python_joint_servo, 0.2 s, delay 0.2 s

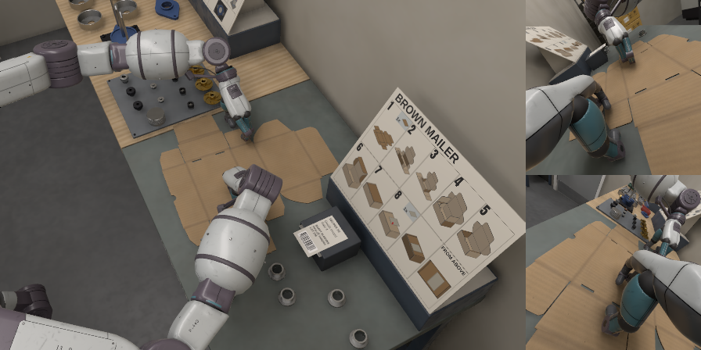R joints 86 34 -59 86 88 -72 -46, 764 -62 4, 1 -1 -100, 6 100 -1, 30, tips 24 23 135, 24 93 136, 9 55 93. L joints 93 33 -64 59 111 -70 -72, 874 171 4, 1 -17 -99, -10 98 -17, 29, tips 24 -24 133, 24 -93 135, 8 -54 93. Torso joints 427. Base. Camera 487 -785 1201, 26 53 -81, 90 -44 0
right.servo_j([1.497, 0.590, -1.037, 1.495, 1.536, -1.248, -0.806])
right.gripper.move(0.030)
right.move_thumb(0.024, 0.023, 0.135)
right.move_index(0.024, 0.093, 0.136)
right.move_middle(0.009, 0.055, 0.093)
left.servo_j([1.631, 0.584, -1.126, 1.023, 1.932, -1.227, -1.249])
left.gripper.move(0.029)
left.move_thumb(0.024, -0.024, 0.133)
left.move_index(0.024, -0.093, 0.135)
left.move_middle(0.008, -0.054, 0.093)
torso.move(0.427)
base.move(0.000, 0.000, 0.000)

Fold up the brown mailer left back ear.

right.servo_j([1.495, 0.589, -1.053, 1.488, 1.517, -1.253, -0.808])
right.move_thumb(0.024, 0.023, 0.134)
right.move_index(0.024, 0.092, 0.140)
right.move_middle(0.009, 0.054, 0.093)
left.servo_j([1.641, 0.576, -1.146, 1.038, 1.940, -1.207, -1.228])
left.gripper.move(0.030)
left.move_thumb(0.024, -0.023, 0.134)
torso.move(0.425)
